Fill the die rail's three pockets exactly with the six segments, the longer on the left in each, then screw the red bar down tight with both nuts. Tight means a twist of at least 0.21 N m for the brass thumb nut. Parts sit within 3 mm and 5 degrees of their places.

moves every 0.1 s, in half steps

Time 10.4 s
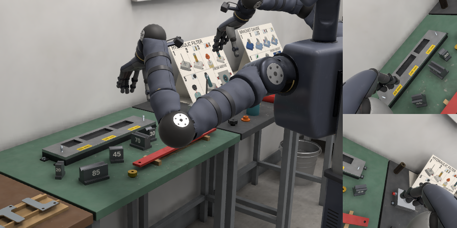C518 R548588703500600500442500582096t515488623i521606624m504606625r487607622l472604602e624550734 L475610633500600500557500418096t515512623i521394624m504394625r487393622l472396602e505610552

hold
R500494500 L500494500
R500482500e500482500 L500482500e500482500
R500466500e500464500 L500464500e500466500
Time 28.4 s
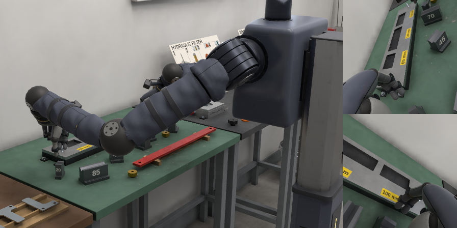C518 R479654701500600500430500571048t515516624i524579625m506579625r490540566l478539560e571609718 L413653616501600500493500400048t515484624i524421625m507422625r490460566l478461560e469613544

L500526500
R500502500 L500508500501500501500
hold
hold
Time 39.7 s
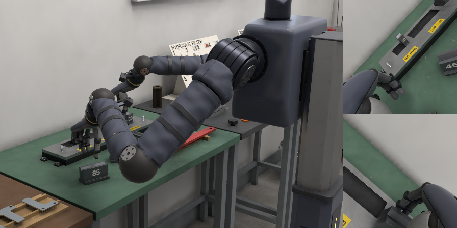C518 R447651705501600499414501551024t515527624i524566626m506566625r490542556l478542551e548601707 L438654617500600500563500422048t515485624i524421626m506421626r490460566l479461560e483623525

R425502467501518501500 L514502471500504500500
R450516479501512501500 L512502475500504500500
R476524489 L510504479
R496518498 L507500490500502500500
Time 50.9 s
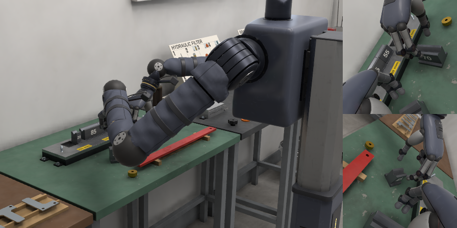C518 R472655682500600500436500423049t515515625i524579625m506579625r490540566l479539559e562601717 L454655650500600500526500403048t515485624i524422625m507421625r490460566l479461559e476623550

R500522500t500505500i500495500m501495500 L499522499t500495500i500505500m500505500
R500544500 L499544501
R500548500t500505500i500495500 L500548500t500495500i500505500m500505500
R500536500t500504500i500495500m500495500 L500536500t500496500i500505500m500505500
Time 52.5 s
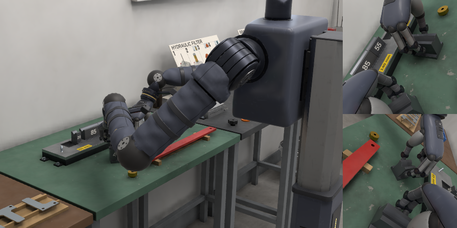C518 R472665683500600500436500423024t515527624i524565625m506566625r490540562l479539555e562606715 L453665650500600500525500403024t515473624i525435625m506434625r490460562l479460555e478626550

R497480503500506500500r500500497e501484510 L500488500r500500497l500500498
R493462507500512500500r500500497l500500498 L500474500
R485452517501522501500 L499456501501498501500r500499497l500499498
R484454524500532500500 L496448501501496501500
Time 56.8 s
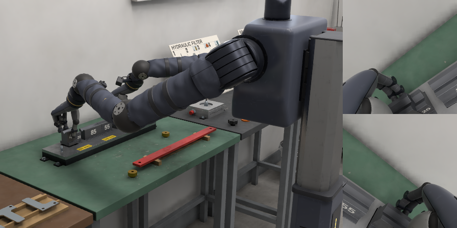C518 R448656718499600501419499559024t515527624i523566625m506566625r490543556l478542550e549599710 L410656666500600500581500441024t515473624i525435625m506434625r490457556l478459551e472612583

R501502499 L504504499
R503502497 L503504497
R504502499500502500500e497498500 L503504497
R503502497e496498498 L503506497
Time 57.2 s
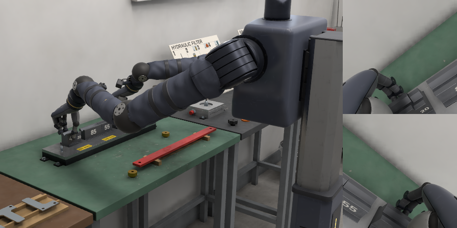C518 R448658718500600501420499559024t515527624i523566625m506566625r490543556l478542550e549599709 L410658666500600500581500441024t516473624i523434625m506435625r490457556l478459551e473613583

R501502499e499500499 L502508496
L503502497
hold
R503492497
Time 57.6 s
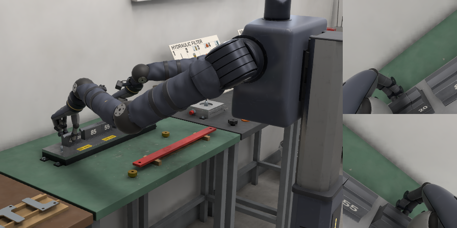C518 R448659718500600501420499560024t515527624i523566625m506566625r490543556l478542550e549600709 L410659666500600500581500441024t516473624i523434625m506435625r490457556l478459551e473613583

hold
R503498497t502526491i498486495m500487494 L503498497t503474491i499514496m500513495
Rt501509498i500495499m500495499 Lt501491498i500505499m500504499
Rt500499500i500501500m500501500 Lt500501500i500499500m500499500
Rt500498500i500502500m500502500 Lt500502500i499498500m499498500
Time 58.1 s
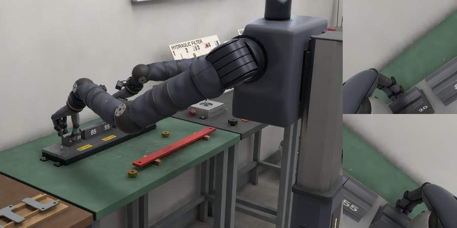C518 R448659718500600502420499560026t515526625i524567626m506567626r490543556l478542550e548600709 L410659666500600500581500441026t516474624i523433626m506433626r490457556l478459551e473613583

R503494497t500497500i500503500m500503500 L503496497t500503500i499497500m500497500
R504476499t500496500i500503500m500503500 L503482497t500504500i499496500m500497500
R508454500t500489500i500512500m500512500r500500503l500499503 L504464496t500511500i500488499m500488499r500502504l500500503
R530442499t500489500r500499504 L516446493t500511500i501487499m500487499r500501504l500501503
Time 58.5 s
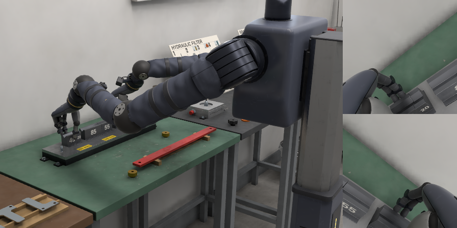C518 R449654718499600502420499560037t515521625i524573626m506573626r490543556l478541551e549598710 L411656666500600500581500441037t516479624i522427626m506428626r490457557l478459551e472613582

R555442500t500492500m500508500r500498507l501498506e550476547 L530442485t500508500i501492500m500491500r500502507l501502506e488498470
R581464504t500497500i500502500r500499504l500499503 L550458475i501498500m500498500r500500504l500501503
R599492503r500501504 L568480464r499500503
R606512502r500500502l500500502 L576502461r500500502l500500502
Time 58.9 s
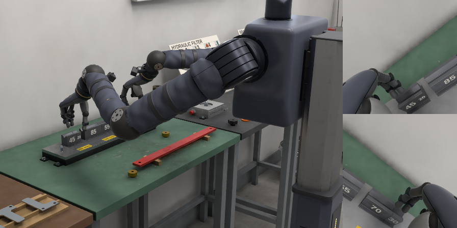C518 R464647718499600502420498560053t515513625i524580626m506580626r490541563l478540556e564596721 L421647660500600500581501441053t516487624i524419625m506419625r490459563l478460556e472616573

R606516502499498499500r500500502 L578512460t499499500i500501500r500500502
R606518502 L579518458
R606518502r500499501l501500502e597492527 L580518460r500500502l501500502
R606518502r500499501 L580518460r500501501
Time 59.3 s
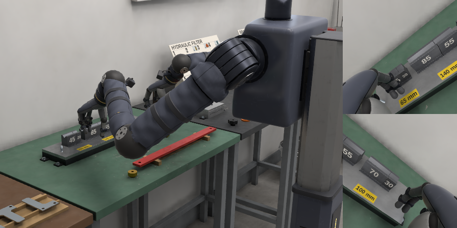C518 R487650719499600502419498559052t515513625i524580626m506580626r490541565l478540558e585596728 L438650652499600501581501441052t515487624i524420625m506419625r490459565l478460558e476624561

R608518500497500497500r500499501 L579518458r500501501e520524451
R606516502 L579518458
R606516502 L578518460
R606516502 L578518460l500501500
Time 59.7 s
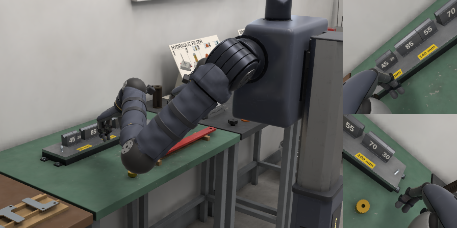C518 R510653719500600501419499559052t515513625i524580626m506580626r490540566l479540559e607593730 L455653643500600501581501441052t515487624i524420625m506419625r490460566l479460559e482630551

R603516502 L578516460
R598516501 L572514462
R588514500 L563514468
R572510501 L550512475
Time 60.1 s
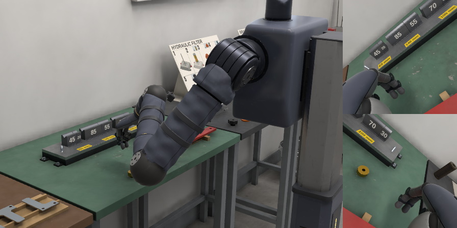C518 R531657719500600501419499559052t515513625i524580626m506580626r490540566l479540559e626585727 L470656635500600501581501441052t515487624i524420625m506419625r490460566l479461559e488634543

R554508502497500500500 L537508481e512504483
R528506501 L519504491e503498492
L506502497
hold
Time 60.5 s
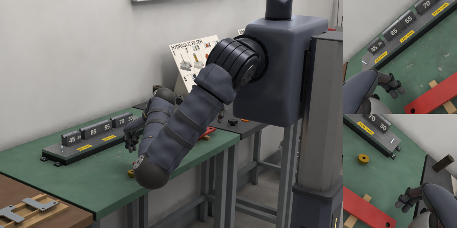C518 R539658719500600500419500559052t515513625i524580626m506580626r490540566l479540559e632580726 L475658632500600500581500441052t515487624i524420625m506419625r490460566l479461559e490634540

hold
hold
hold
R500500500 L499500501
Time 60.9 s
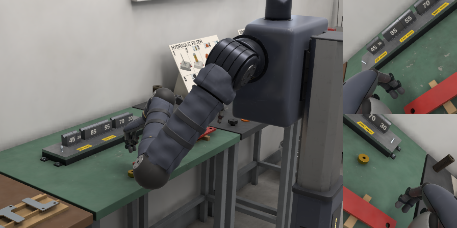C518 R539658719500600500419500559052t515513625i524580626m506580626r490540566l479540559e632580726 L475658632500600500581500441052t515487624i524420625m506419625r490460566l479461559e490634541

R499502501 L499502501
L499502501
hold
hold
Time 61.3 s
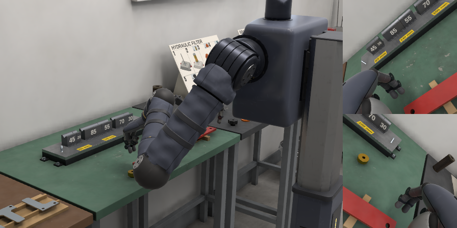C518 R538658719500600500419500559052t515513625i524580626m506580626r490540566l479540559e631580726 L475658633500600500581500441052t515487624i524420625m506419625r490460566l479461559e490634541

R499520501t500504500i500495500m500495500 L499520501t500496500i500504500m500504500
R497540503t500505500 L499540501t500495500i500505500m500505500
R499544501t500505500i500494500m500494500 L499542501i500505500m500505500
R499534501t500504500i500494500m500494500 L499534501t500496500i500505500m500505500
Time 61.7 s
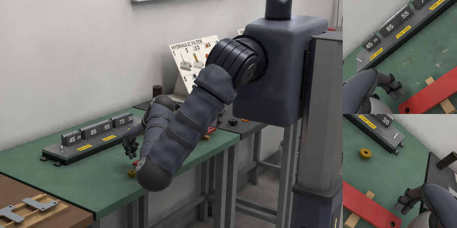C518 R538665720500600499419500559043t515517625i524575626m506576626r490540566l479540559e630584726 L475664633500600500581500441043t515483624i524424625m506424625r490460566l479461559e492635539

R500520500t500504500i500493500m500494500 L500522500t500496500i500505500m500505500
R501510499t500504500i500493500m500494500 L501510499t500496500i500505500m500505500
Rt500504500i500493500m500494500 L500504497t500496500i500504500m500505500
Rt500505500i500499500m501494500 Lt500496500i500504500m500505500
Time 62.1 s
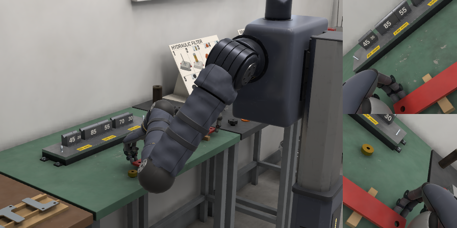C518 R538668720500600500419500559032t515521625i524568626m506568626r490540566l479540559e629585726 L475667633500600500581500441033t515478624i524430625m506430625r490460566l479461559e493636539

Rt500501499i500497499m500499499 Lt500496500i500505500m500505500
R500500500t501514496i499492497m500494497r500500499l500500499 Lt500495499i500502499m500502499
Rt502527492i498485496m499488495r500500497l500500497 Lt502481495i499508498m500508497r500500498l500499498
Rt503536487i497481494m499484493 Lt503468489i498514496m500514494r500500497l501500497
Rr500500497 L500500500t504466487i498516495m499516493
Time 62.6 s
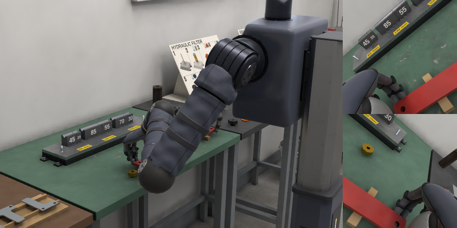C518 R538668720500600500419500559028t515523624i524566625m506566625r490540563l479540557e629585726 L475668633500600500581500441029t515475624i524432625m506432625r490460564l479461558e493636539

Rm500484493r500500497l501501498 Lt503466487i498518494m499517493r500500497l501499497
Rl501501498 Lr500500497l501500497
R499496501i498481493r500500497l501501498 L499496501
R493480501r500500497l500500498 L491480503i498517495r500500497l500500498
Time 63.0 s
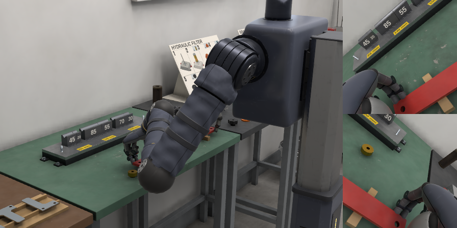C518 R538667720500600500419500559028t515523624i523566625m507566625r490540560l479541554e629585726 L475667633500600500581500441028t515475624i524432625m506432625r491460561l480461554e493636539

R479464504 L479464504
R449464510r500501498l500500498 L452464510
R422472516e440522515 L422472516m499517493r500499498l500499498
R406480520e425526516 L405480521
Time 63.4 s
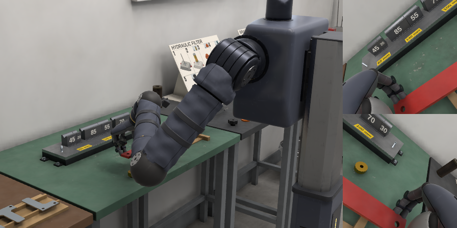C518 R525660723500600500419500559028t515523624i523566625m507566625r490541557l479541552e622587728 L462660636500600500581500441028t515475624i524432625m506432625r491460558l479460552e487633542

R399482521t504535487i498481494r499501499l500501499 L400482523
R400482520 L402482521t504466487r499499499l500499499e461470526
R403480520 L403480520e464468529
R405480519r500501499 L403480520e468470533
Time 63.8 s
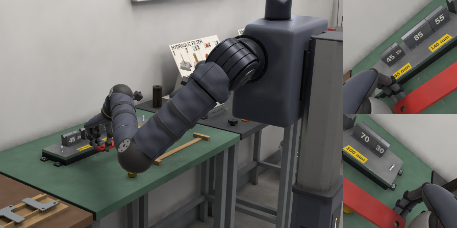C518 R504657727500600499419501559028t515523624i524566626m507566625r490542557l478542551e604593730 L440657640501600500581499441028t515475624i524432625m506432625r490459557l478459551e479627548

R402480518 L402480521r500499499
R400482520 L402482521
R402482521 L403482520
R408484519 L408484519
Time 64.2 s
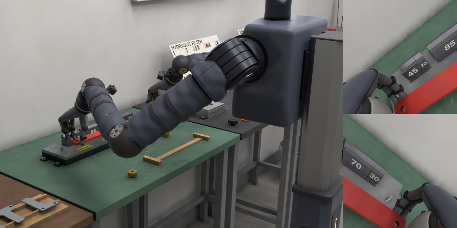C518 R482654732501600499419501559028t515523624i524566626m507566625r490542556l478542551e585595728 L419654645501600500581499441028t515475624i524432625m506432625r490458556l478459551e473620557

R416490516 L417490517
R445508511e445502483 L446508513
R473524506e471506489 L473524506
R493520501 L494520503
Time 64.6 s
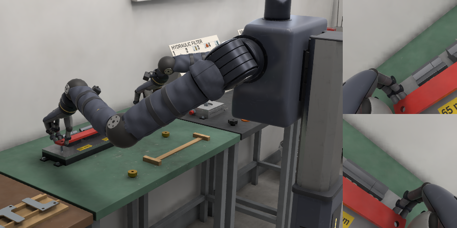C518 R472656734501600499419501559028t515523624i524566626m507566625r490542556l478542551e572596724 L408656647501600500581499441028t515475624i524432625m506432625r490458556l478459551e470616564

L503506500
hold
hold
hold
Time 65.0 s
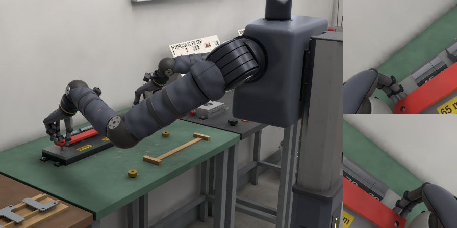C518 R472656734500600500419500559028t515523624i524566626m507566625r490542556l478542551e572597724 L408656647500600500581500441028t515475624i524432625m506432625r490458556l478459551e470616564

hold
R494500503 L497500503
R491502505 L493502504
R493504504 L493506504
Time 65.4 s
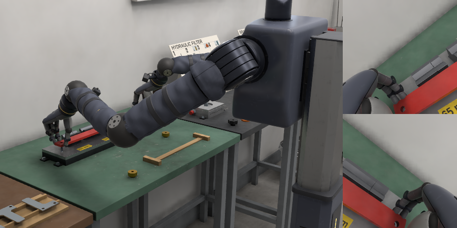C518 R471657735500600499419500559028t515523624i524566626m507566625r490542556l478542551e571597723 L407657648500600500581500441028t515475624i524432625m506432625r490458556l478459551e470616565

R496506501 L497508503
R500510500 L501510501
R501514499 L503512500
R501516499 L501516499
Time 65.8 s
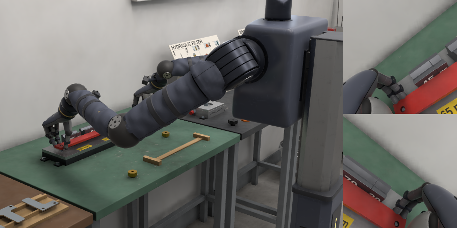C518 R470660735500600500419500559028t515523624i524566626m507566625r490542556l478542551e570598723 L407660648500600500581500441028t515475624i524432625m506432625r490458556l478459551e471617566

R500516497 L500518500
R499514499 L500516500
R500512500 L501510499
L503504500
